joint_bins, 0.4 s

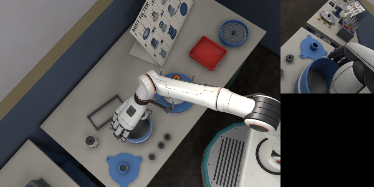R joints 6 27 85 21 69 -104, 696 62 975, 0 0 -100, 50 87 0, 136, tips 21 -19 174, 32 154 174, 4 153 177, -20 144 174, -39 152 143. Torso joints 461. Camera 474 298 2308, 18 -27 -95, -95 -29 -9

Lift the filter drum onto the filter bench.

128 129 128 128 128 128 255 127 120 124 128 136 124 129 132 127 128 135 127 128 128 128 128
